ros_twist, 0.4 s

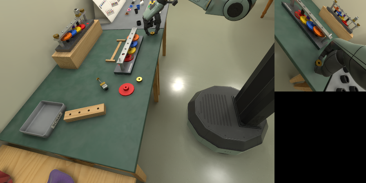R 593 -165 840, 0 0 -100, 94 34 0, 16, tips 20 32 149, 20 81 150, 8 51 84, -13 48 78. Base. Camera 450 665 1310, 24 -58 -78, -97 -20 -15

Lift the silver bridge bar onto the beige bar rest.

twist: {linear: {x: -0.002, y: 0.002, z: 0.017}, angular: {x: 0.00, y: 0.00, z: 0.00}}
gripper: {position: 0.016}
thumb: {thumb_x: 0.000, thumb_y: 0.000, thumb_z: 0.000}
index: {index_x: 0.000, index_y: 0.000, index_z: 0.000}
middle: {middle_x: 0.000, middle_y: 0.000, middle_z: 0.002}
ring: {ring_x: 0.000, ring_y: 0.000, ring_z: 0.000}
cmd_vel: {linear: {x: 0.000, y: 0.000}, angular: {z: 0.000}}
